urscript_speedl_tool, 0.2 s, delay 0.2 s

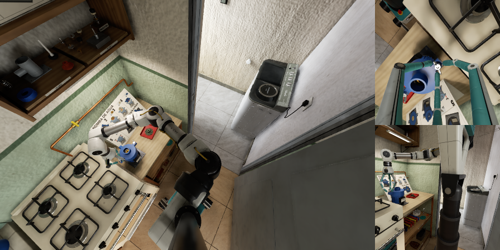R -486 1023 244, 0 100 0, -97 0 23, 32, tips 0 -22 199, 19 11 199, -20 11 199. Base. Camera 1986, 0 89 46, 100 0 0

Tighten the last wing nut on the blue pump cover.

speedl(in_tool([0.000, 0.000, 0.000, 0.00, 0.00, 0.00]), a=5)
rq_move(225)
set_thumb([0.000, 0.014, 0.000])
set_index([-0.009, -0.006, 0.000])
set_middle([0.008, -0.007, 0.000])
set_base([0.000, 0.000, 0.00])
